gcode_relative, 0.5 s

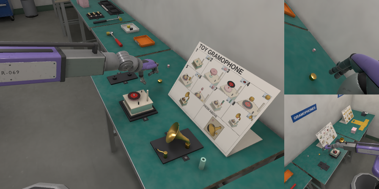R 786 148 96, 32 5 -95, 88 36 32, 71, tips 15 5 122, 24 90 123, 6 91 123, -8 31 78, -18 32 70. Base. Camera 375 -658 692, 33 71 -62, 91 -42 -1

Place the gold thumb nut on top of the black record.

G91 G1 X63.9 Y41.0 Z-28.2 A-3.8 B-5.2 C13.7 S71.2
